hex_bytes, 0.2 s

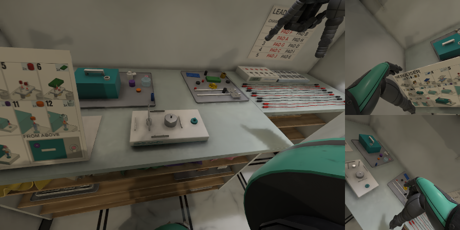R 294 57 339, 0 100 0, -50 0 87, 72, tips 15 -12 123, 16 105 124, 6 44 75, -10 40 66, -22 39 60. L -496 37 197, 0 100 -1, 50 -1 -86, 96, tips 15 12 123, 21 -106 124, 4 -106 125, -13 -107 122, -28 -104 102. Base. Head -31 33. Camera 1216, 8 69 72, 99 -11 0

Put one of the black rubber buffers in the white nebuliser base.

8008008008008008004158008008008008008008008008008008008008008008008008008008008008000008008008008008008008008008008008008008008008007B15CE853800800
